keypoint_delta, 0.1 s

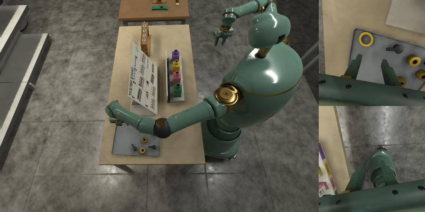R 387 870 923, 0 100 0, 98 0 18, 40. L -259 997 385, 0 100 1, 100 0 0, 47. Base. Camera 1071, -3 89 45, 100 3 0

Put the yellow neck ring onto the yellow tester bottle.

R500500501500500499500500499 L481519527507500500487498500 B500500500
